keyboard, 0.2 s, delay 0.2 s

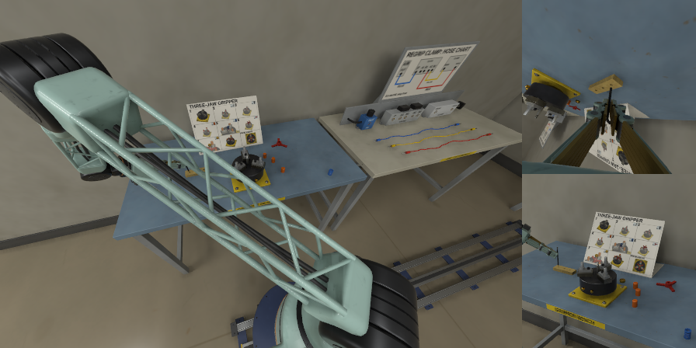R -426 653 654, 55 57 61, -80 14 59, 6. Camera 745, 0 74 67, 100 0 0

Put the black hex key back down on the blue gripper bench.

> a9 r3 s1 k11 q1 j4 x6
